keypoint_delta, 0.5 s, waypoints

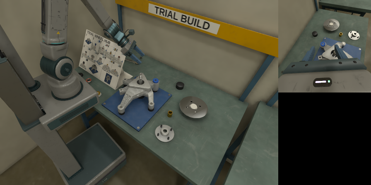R 12 598 835, 72 67 -18, -24 0 -97, 68. Base. Camera 882, 0 73 68, 100 -1 0

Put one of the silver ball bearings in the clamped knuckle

R498500499502498500501499501 B367500500
